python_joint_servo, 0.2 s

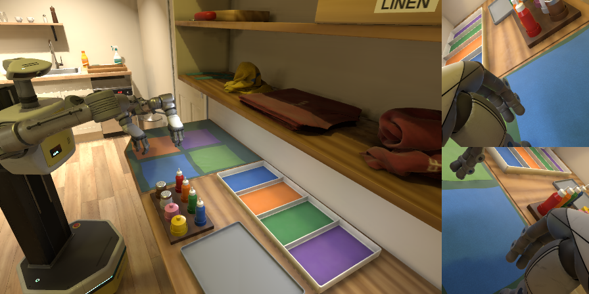R joints 111 18 -86 100 -99 99 -46, 471 92 102, 0 0 -100, 85 -53 0, 34, tips 14 26 134, 26 75 135, 7 76 135, -11 43 71. L joints 54 58 -37 115 80 -73 6, 632 187 103, 0 0 -100, -57 82 0, 33, tips 15 -26 134, 26 -76 135, 7 -76 135, -11 -43 72. Torso joints 580. Base. Camera 872 -1009 699, 1 89 -46, 100 0 2
right.servo_j([1.929, 0.322, -1.502, 1.748, -1.727, 1.733, -0.802])
right.gripper.move(0.034)
right.move_thumb(0.014, 0.026, 0.134)
right.move_index(0.026, 0.075, 0.135)
right.move_middle(0.007, 0.076, 0.135)
right.move_ring(-0.011, 0.043, 0.071)
left.servo_j([0.944, 1.012, -0.641, 2.015, 1.396, -1.279, 0.113])
left.gripper.move(0.033)
left.move_thumb(0.015, -0.026, 0.134)
left.move_index(0.026, -0.076, 0.135)
left.move_middle(0.007, -0.076, 0.135)
left.move_ring(-0.011, -0.043, 0.072)
torso.move(0.580)
base.move(0.000, 0.000, 0.000)

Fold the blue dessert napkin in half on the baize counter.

right.servo_j([1.929, 0.324, -1.502, 1.751, -1.728, 1.733, -0.801])
right.move_thumb(0.014, 0.025, 0.134)
right.move_index(0.026, 0.076, 0.135)
right.move_middle(0.007, 0.076, 0.136)
left.servo_j([0.945, 1.011, -0.642, 2.016, 1.394, -1.279, 0.115])
left.gripper.move(0.034)
left.move_thumb(0.014, -0.026, 0.134)
left.move_index(0.026, -0.075, 0.135)
base.move(0.002, 0.017, -0.020)
